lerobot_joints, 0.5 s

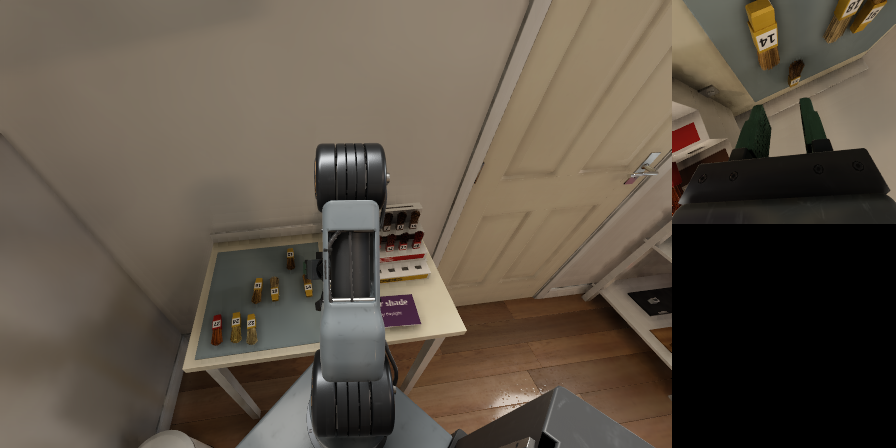R joints 47 33 139 136 41 35, 389 -225 100, 72 -11 -69, 45 83 34, 36. Torso joints 592. Base. Head -48 44. Camera -5 106 783, 48 -53 -70, -74 -67 0
{"j1.pos": 46.7, "j2.pos": 33.3, "j3.pos": 139.1, "j4.pos": 136.4, "j5.pos": 40.9, "j6.pos": 35.2, "grip.pos": 38, "t1.pos": 591.8, "forward.pos": 0.0, "left.pos": 0.0, "turn_left.pos": 0.0, "pan.pos": -47.9, "tilt.pos": 44.3}

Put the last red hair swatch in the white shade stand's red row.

{"j1.pos": 20.3, "j2.pos": 33.1, "j3.pos": 132.7, "j4.pos": 118.6, "j5.pos": 13.8, "j6.pos": 76.0, "grip.pos": 38, "t1.pos": 591.8, "forward.pos": 0.1, "left.pos": 0.0, "turn_left.pos": 0.0, "pan.pos": -47.9, "tilt.pos": 44.3}
